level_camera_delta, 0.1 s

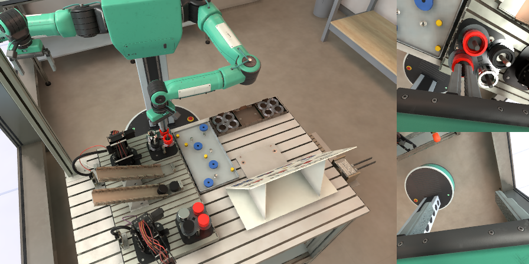R -644 757 922, -1 100 1, -98 -1 -21, 110. L -163 988 810, 0 100 0, -79 0 -62, 7. Base. Camera 1926, -1 78 62, 100 1 0

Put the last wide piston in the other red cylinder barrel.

R500500500 L501503500500500500493 B500500500
